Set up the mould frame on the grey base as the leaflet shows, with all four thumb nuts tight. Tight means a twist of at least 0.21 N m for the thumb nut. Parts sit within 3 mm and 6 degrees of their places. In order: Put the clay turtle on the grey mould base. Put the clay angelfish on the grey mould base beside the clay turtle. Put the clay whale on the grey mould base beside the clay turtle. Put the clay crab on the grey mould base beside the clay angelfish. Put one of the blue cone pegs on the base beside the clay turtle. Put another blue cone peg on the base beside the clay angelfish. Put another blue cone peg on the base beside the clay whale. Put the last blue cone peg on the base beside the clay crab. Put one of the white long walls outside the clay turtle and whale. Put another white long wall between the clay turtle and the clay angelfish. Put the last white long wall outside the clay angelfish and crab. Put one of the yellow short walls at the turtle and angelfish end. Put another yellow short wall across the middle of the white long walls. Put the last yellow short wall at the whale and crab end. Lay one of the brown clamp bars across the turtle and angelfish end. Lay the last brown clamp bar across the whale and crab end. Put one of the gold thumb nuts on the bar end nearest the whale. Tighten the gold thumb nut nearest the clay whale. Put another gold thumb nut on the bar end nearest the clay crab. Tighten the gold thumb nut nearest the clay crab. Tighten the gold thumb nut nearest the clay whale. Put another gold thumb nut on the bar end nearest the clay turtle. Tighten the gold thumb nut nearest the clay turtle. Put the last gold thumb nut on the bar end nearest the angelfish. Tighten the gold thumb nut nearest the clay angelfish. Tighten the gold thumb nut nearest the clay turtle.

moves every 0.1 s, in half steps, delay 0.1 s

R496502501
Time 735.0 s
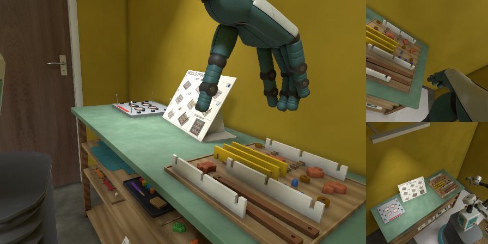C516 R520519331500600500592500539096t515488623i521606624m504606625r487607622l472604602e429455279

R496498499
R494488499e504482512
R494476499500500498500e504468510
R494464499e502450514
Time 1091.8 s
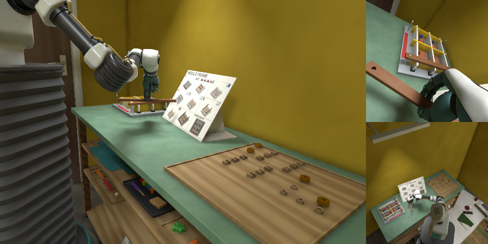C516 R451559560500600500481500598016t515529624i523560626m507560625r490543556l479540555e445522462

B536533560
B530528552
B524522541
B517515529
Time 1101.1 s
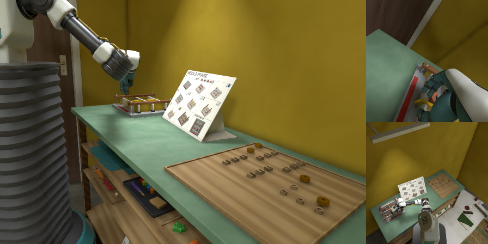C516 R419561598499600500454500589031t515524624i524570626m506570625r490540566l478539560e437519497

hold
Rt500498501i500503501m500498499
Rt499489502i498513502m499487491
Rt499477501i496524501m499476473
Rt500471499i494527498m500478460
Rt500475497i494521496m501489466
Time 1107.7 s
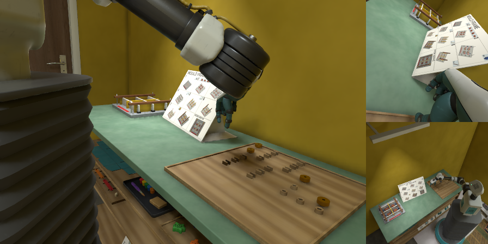C516 R544562462500600500472500596026t515519624i515576626m506544575r490540566l478539560e523508367

R603532497500506498500t500502500i500497500m500499500r500501500l501500500
R585556498t500499500i500498500m500500501r500500501
R561576498500502498500t500499500l500500501
R532580499
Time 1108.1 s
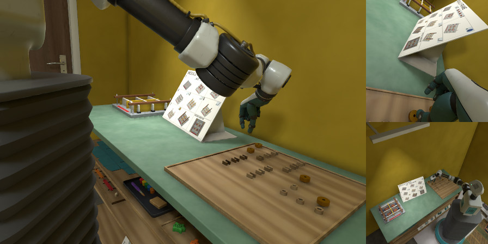C516 R565571461499600500475500597023t515520624i515572626m506543574r490540566l479539560e519511382

R512566500
R500538500
R498516500
hold
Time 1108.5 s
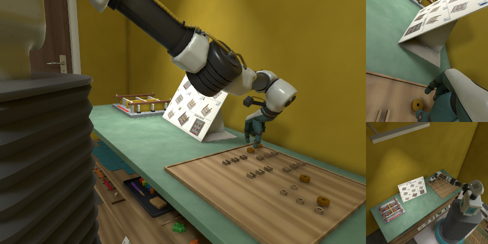C516 R567580461500600500475500597022t515521624i515572626m506544574r490540566l479539560e516512389

hold
hold
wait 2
R494500501
hold
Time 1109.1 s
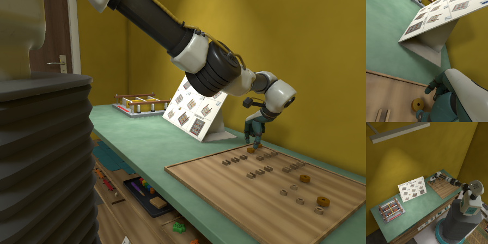C516 R567580462500600500475500597022t515521624i515572626m506544574r490540566l479539560e516513389

hold
hold
R499512492498502502500
R500524486498504502500
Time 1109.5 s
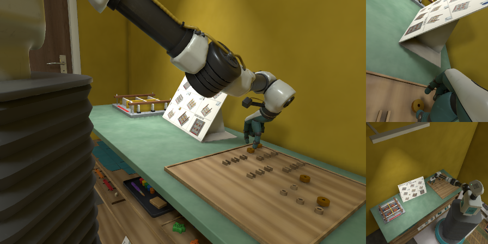C516 R566581461500600500475500597022t515521624i515572626m506544574r490540566l479539560e516513389

R498530488
R497524494
R498514500
hold
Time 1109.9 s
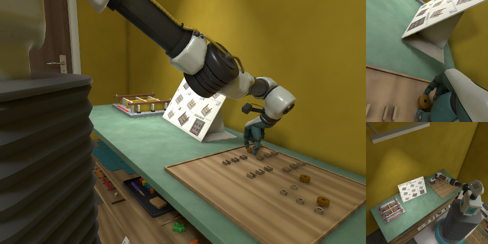C516 R566586460499600499477500597022t515521624i515572626m506544574r490540566l479539560e515513391

hold
hold
Rt500504500i500495500
hold
Rt500504500i500495500
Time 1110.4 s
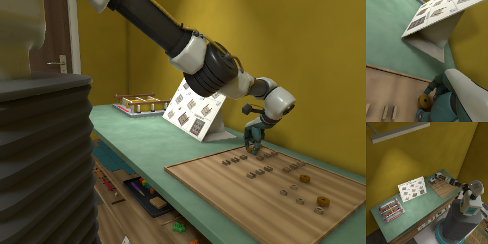C516 R566586460499600499477500597016t515524624i516568626m506544574r490540566l479539560e515513391

Rt500504500i500495500
Ri500494500
Rt500503500i500499499
Rt500506499i501493498m500500499r500500499l500500499
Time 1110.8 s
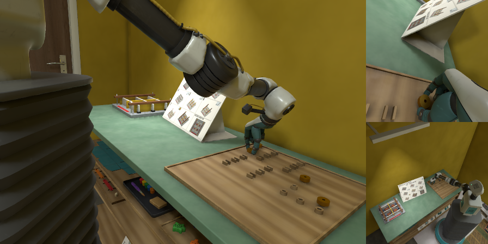C516 R566586460499600499477500597013t515526624i515566626m506544574r490540566l479539560e515513391

Rt501513497i502486496m500500497r500500497l500500497
Rt502519494i503480493l501500497
Rm500500497r500500497
Rt502520494i503481494m500500497r500500497l501501497
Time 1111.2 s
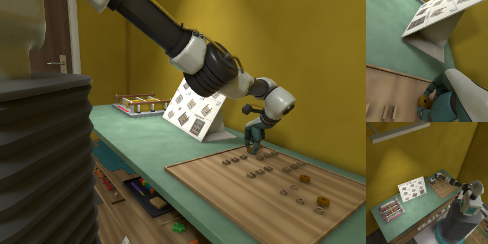C516 R566586460499600499477501597011t515527624i516564625m506544571r490540563l479539557e515513391

R498496500i502481494m500500497r500500497
R498476500m500500497r500500497l500500498
R498450498m500500497r500500497l500500498
R496424499
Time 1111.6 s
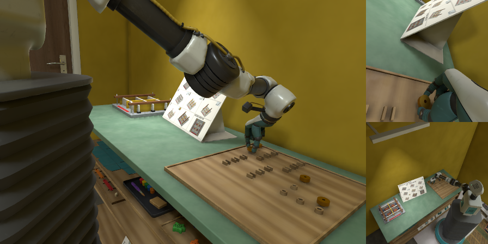C516 R567581460500600499477501597011t515527624i515564625m507544567r490540560l479540554e517513387

R490410502500496500500m500500497r500501497l500501498
R476414512500486500500
R457430521500474502500
R444456527500466502500m500501498r499501499l500501499
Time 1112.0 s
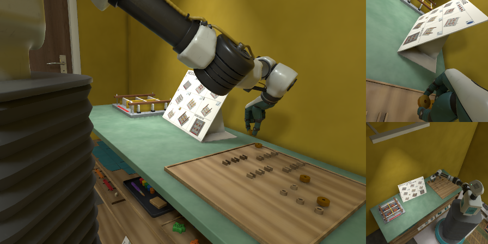C516 R562565462500600499468501595011t515527624i515564625m507544564r490541557l478541552e521509380

R440476530502462500500
R438492530500460500500
R440498532500460500500r500502499
R440500532500462500500
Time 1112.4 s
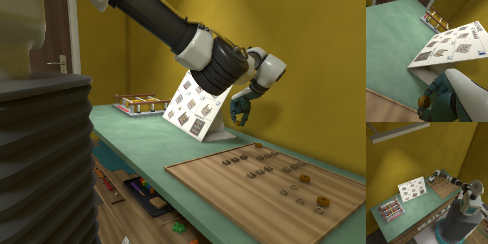C516 R551562468500600500444500583012t515527624i515564625m507545563r490542556l478542551e518511387

R440502530500462500500
R440500530500462500500
R440500530500462500500
R438500530500462500500
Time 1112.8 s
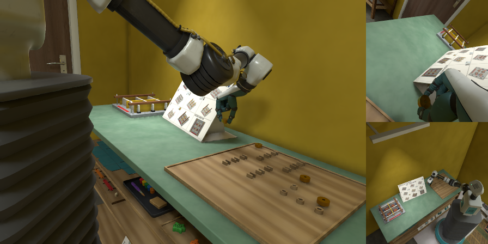C516 R539562474500600500424500565012t515527624i515564625m507545563r490543556l478542551e512514398

R438500530500460500500
R440500530500462500500
R440500530500462500500
R440500528500462500500
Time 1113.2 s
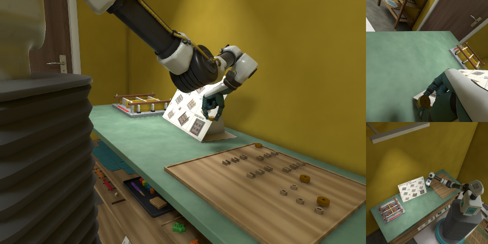C516 R526562481500600500408500540012t515527624i515564625m507545563r490543556l478542551e505514409

R442500528500462500500
R453500524500470500500
R462500518500478500500
R479500507500488500500
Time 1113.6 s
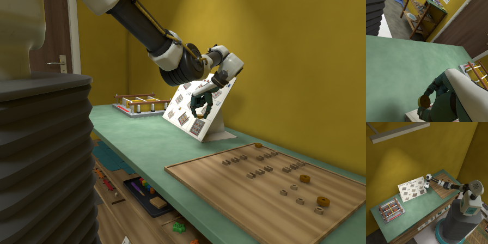C516 R518562485500600500403500523012t515527624i515564625m507545563r490543556l478542551e498512418

R490500502
hold
hold
B501501500
B504503501
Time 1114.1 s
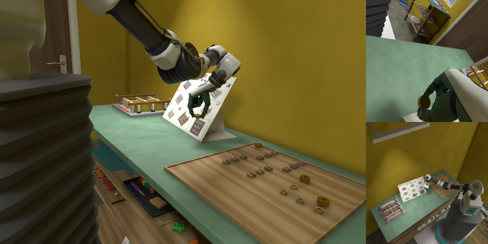C516 R517562486500600500402500520012t515527624i515564625m507545563r490543556l478542551e497512419

B509506503
B514510505
B518514506
B523518507
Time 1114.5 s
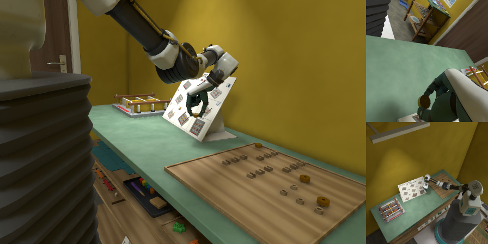C516 R513562492500600501402499519012t515527624i515564625m507545563r490543556l478542551e494512426

B527521509
B531524510
B535526511
B539530513
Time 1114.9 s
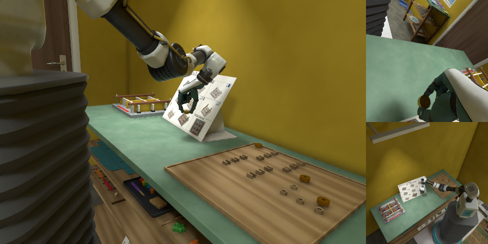C516 R502562509500600501401499517012t515527624i515564625m507545563r490543556l478542551e484512442

B541532514
B544534515
B547536515
B549538516
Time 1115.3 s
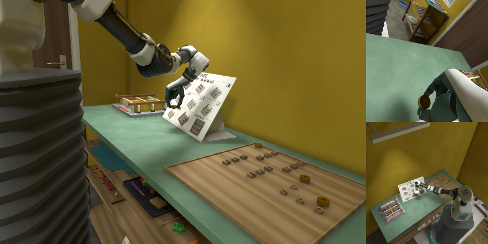C516 R487561530500600501401500513012t515527624i515564625m507545563r490543556l478542551e470512465

B549539516
B551540517
B552540517
B553540517
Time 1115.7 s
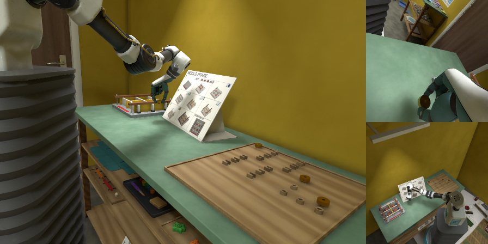C516 R464562560500600500400500508012t515527624i515564625m507545563r490543556l478542551e453512491

B552540517
B551540517
B550539517
B549538516
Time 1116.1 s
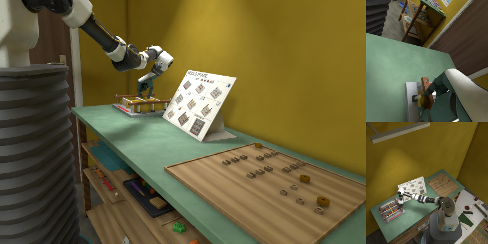C516 R442562586500600500400500503012t515527624i515564625m507545563r490543556l478542551e434512517

B546536516
B544534515
B541532514
B538529512
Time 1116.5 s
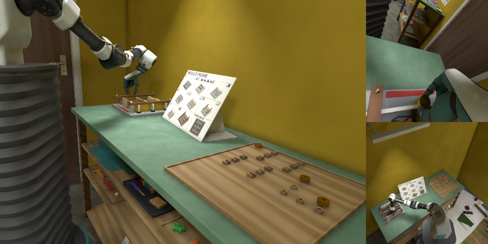C516 R420561608500600500400500498012t515527624i515564625m507545563r490543556l478542551e418512538

B535527511
B532524510
B528521509
B523518508
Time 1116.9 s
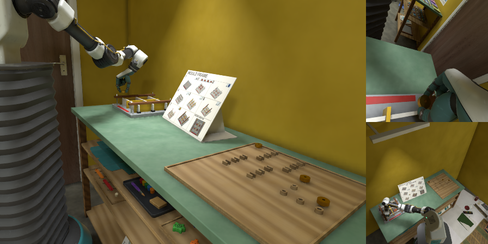C516 R407562621500600500400500496012t515527624i515564625m507545563r490543556l478542551e405512553

B518514506
B514510505
B509507503
hold
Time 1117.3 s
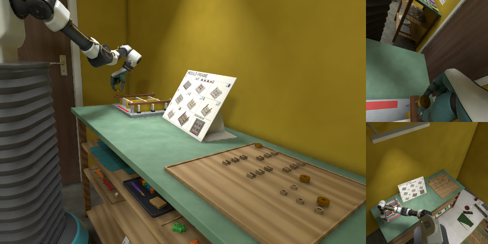C516 R399562629500600500400500494012t515527624i515564625m507545563r490543556l478542551e398512560

hold
hold
hold
hold
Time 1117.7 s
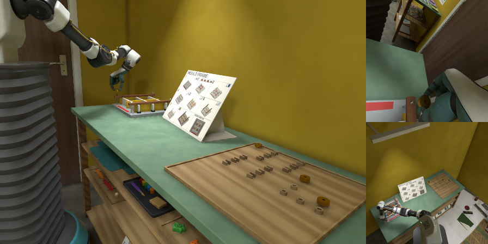C516 R398562630500600500400500494012t515527624i515564625m507545563r490543556l478542551e398512559

hold
hold
hold
R497500492
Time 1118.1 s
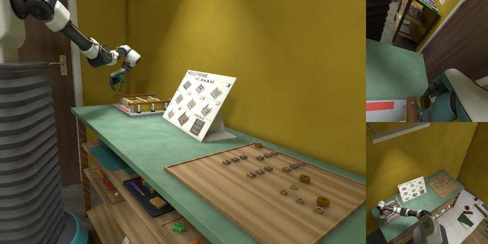C516 R398562630500600500400500494012t515527624i515564625m507545563r490543556l478542551e398512559

R492502489500498500500
R494502489
hold
hold
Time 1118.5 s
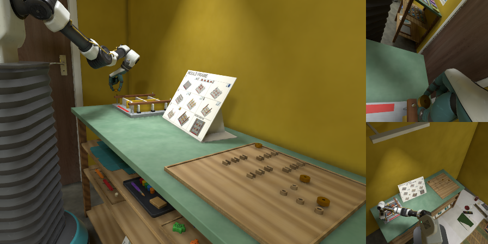C516 R397562628500600500400500493012t515527624i515564625m507545563r490543556l478542551e398514558

hold
hold
hold
R505500495
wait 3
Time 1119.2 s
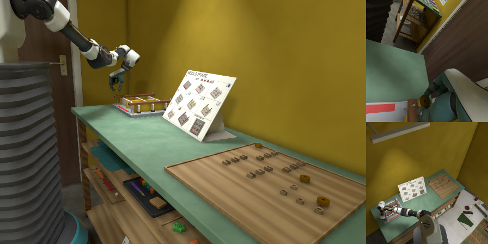C516 R397562628500600500400500493012t515527624i515564625m507545563r490543556l478542551e399514558

R507512493
R510520488
R510524488
R505520493500500500500
